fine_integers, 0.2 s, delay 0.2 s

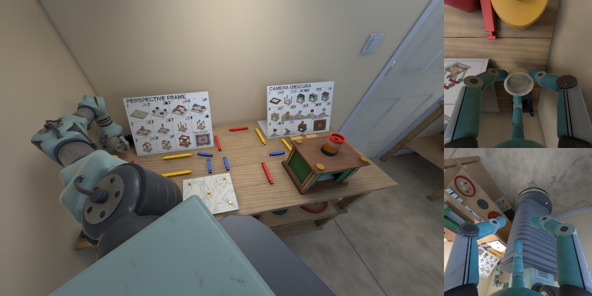R 336 -426 323, 0 29 -96, -100 0 0, 49, tips 0 -33 147, 28 16 147, -28 16 146. L 26 826 61, 0 0 -100, -100 -2 0, 43, tips 0 31 146, 25 -14 146, -25 -15 146. Base. Head 50 45. Camera 74 64 607, 45 54 -71, 77 -64 0
33551,-42615,32259,-20618,20660,3043,4925,0,-3258,14679,2832,1640,14658,-2825,1620,14631,2626,82642,6126,22392,-21994,21,4328,0,3092,14631,2487,-1412,14597,-2506,-1539,14620,0,0,0,8715,7842

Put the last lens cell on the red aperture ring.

33570,-42634,32245,-20608,20648,3050,4941,0,-3200,14678,2785,1612,14655,-2838,1617,14626,3070,80787,10127,22226,-22018,33,2869,0,1819,14238,893,-570,13963,-887,-579,13971,-16,12,3,8707,7845
